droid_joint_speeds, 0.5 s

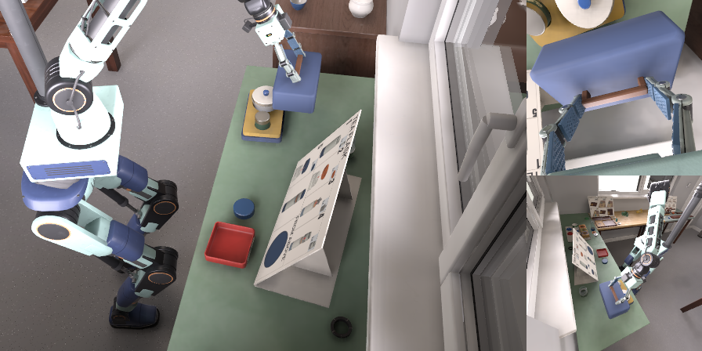R joints -9 37 27 97 -62 44 90, 619 214 190, 50 -15 -86, 27 96 -1, 99. Torso joints 308. Base. Camera 400 -955 1152, 6 62 -78, 99 -10 0

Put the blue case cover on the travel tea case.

[0.05, -0.49, 0.04, 0.64, 0.04, -0.21, 0.14, 0.35, 0.000, 0.000, 0.000, 0.000]
